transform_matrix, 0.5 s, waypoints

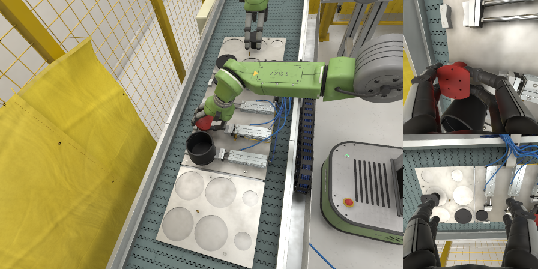R 633 -142 188, 0 0 -100, 0 100 0, 126, tips 18 -74 147, 18 74 147, -18 74 147, -18 -74 147. L 743 148 28, 38 0 -93, -93 0 -38, 39, tips 18 -6 138, 18 -61 150, -18 -60 151, -18 -5 137. Camera 530 572 695, 29 -47 -83, -95 -27 -18
right matrix: -1.000 0.001 -0.002 0.633 0.001 1.000 0.000 -0.142 0.002 0.000 -1.000 0.188; gripper: 0.126; thumb: 0.018 -0.074 0.147; index: 0.018 0.074 0.147; middle: -0.018 0.074 0.147; ring: -0.018 -0.074 0.147
left matrix: -0.002 -0.926 0.378 0.743 -1.000 0.001 -0.002 0.148 0.001 -0.378 -0.926 0.028; gripper: 0.039; thumb: 0.018 -0.006 0.138; index: 0.018 -0.061 0.150; middle: -0.018 -0.060 0.151; ring: -0.018 -0.005 0.137

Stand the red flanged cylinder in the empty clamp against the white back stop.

right matrix: -1.000 0.001 -0.001 0.633 0.001 1.000 0.000 -0.142 0.001 0.000 -1.000 0.188
left matrix: -0.002 -0.926 0.376 0.742 -1.000 0.001 -0.002 0.148 0.001 -0.376 -0.926 0.027; gripper: 0.015; thumb: 0.019 -0.010 0.138; index: 0.018 -0.032 0.152; middle: -0.018 -0.031 0.152; ring: -0.018 -0.016 0.126
